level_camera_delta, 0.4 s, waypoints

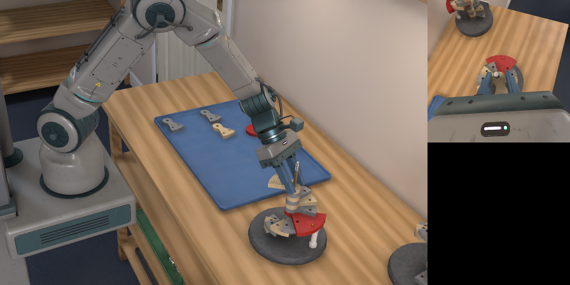R 223 853 1098, 44 82 -37, -64 0 -77, 30. Base. Camera 1024, 2 56 83, 100 -3 0

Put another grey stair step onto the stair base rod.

R499499501500500500512 B500500500
